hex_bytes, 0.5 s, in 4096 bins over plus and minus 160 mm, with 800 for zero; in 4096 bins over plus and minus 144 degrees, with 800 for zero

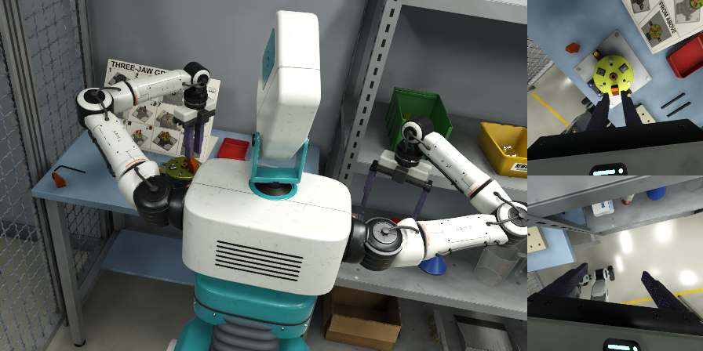R 448 787 997, 0 100 0, 88 0 -47, 128. L -123 807 1219, 0 100 1, 62 0 79, 27. Base. Camera 969, 7 58 81, 99 -12 0

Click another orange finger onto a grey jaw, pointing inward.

800800800800800800000B6354E84D7FC7FF8E7AE7800800800
